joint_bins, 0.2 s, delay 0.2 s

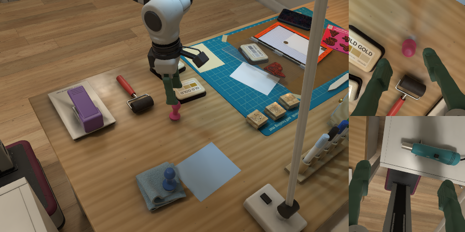R joints 89 -9 32 -164 113 -146, 510 88 1043, 0 0 -100, 0 -100 0, 100. L joints 9 68 65 -118 78 25, 391 562 860, 14 15 -98, 70 -71 0, 48. Torso joints 747. Camera 800 224 1357, -51 43 -75, 57 82 9

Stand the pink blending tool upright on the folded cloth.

126 128 132 127 130 128 255 131 120 118 122 122 122 123 128
